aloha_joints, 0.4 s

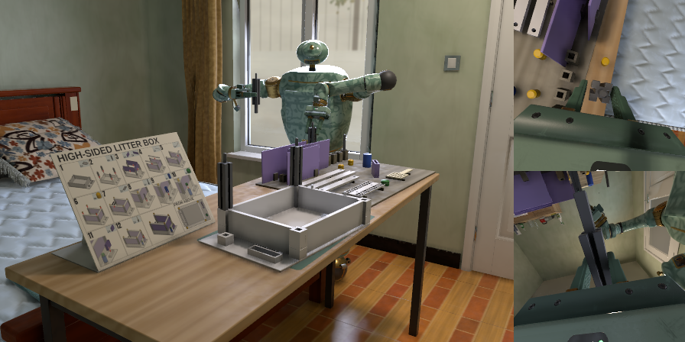R joints 73 72 -58 117 -28 54 -93, 449 -149 1090, 2 100 -1, -100 2 1, 29. L joints 123 51 -110 129 94 -86 104, 507 194 934, 46 -3 -89, -5 -100 0, 43. Torso joints 227. Base. Camera 2484 1113 1265, -83 -51 -23, -53 85 0
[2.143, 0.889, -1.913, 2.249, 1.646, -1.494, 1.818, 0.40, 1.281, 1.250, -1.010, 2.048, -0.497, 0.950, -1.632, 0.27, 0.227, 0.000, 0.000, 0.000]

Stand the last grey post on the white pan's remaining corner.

[2.093, 0.878, -1.919, 2.215, 1.587, -1.462, 1.795, 0.40, 1.281, 1.249, -1.010, 2.048, -0.496, 0.951, -1.632, 0.00, 0.227, 0.000, 0.000, 0.000]
